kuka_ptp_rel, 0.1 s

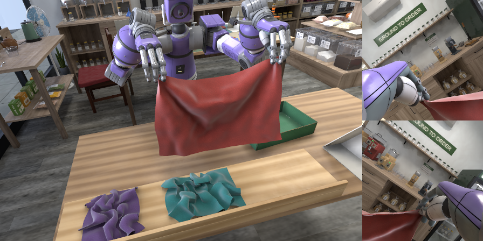R joints 111 26 -35 86 29 -83 29, 705 -175 413, 50 0 -86, 86 0 50, 0, tips 19 60 120, 27 62 125, 6 47 123, -11 46 119. L joints 107 17 -23 84 20 -86 20, 711 170 417, 51 -1 -86, -86 0 -51, 0, tips 8 -49 122, 21 -44 123, 4 -55 127, -12 -47 122. Torso joints 380. Base. Camera 1281 -209 658, -81 12 -57, 20 98 -7

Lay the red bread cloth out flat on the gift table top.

R: PTP_REL {A1 0.02, A2 -0.02, A3 -0.02, A4 0.08, A5 -0.03, A6 -0.08, A7 0.05}
R: GRIP(0.5)
L: PTP_REL {A1 -0.03, A2 0.06, A3 0.05, A4 0.10, A5 0.04, A6 -0.05, A7 -0.01}
SET_base({forward -3.5, left -15.7, turn_left 0.14})
